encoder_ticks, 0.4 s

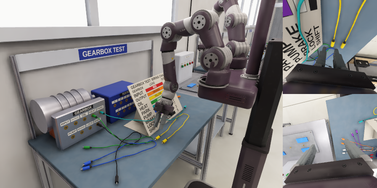R joints 41 18 8 112 0 42 -40, 332 -422 1177, 0 0 -100, 0 100 0, 94. L joints -4 26 67 97 73 -28 21, 282 270 929, 2 44 -90, -100 6 0, 25. Torso joints 877. Base. Camera -156 966 1431, 58 -73 -36, -78 -62 0
2510,2252,2136,3326,2048,2523,1588,94,1998,2343,2806,3151,2875,1732,2281,25,877,0,0,2048

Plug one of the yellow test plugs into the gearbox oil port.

2511,2253,2136,3325,2049,2524,1587,94,1975,2369,2791,3143,2923,1744,2297,25,877,0,0,2048
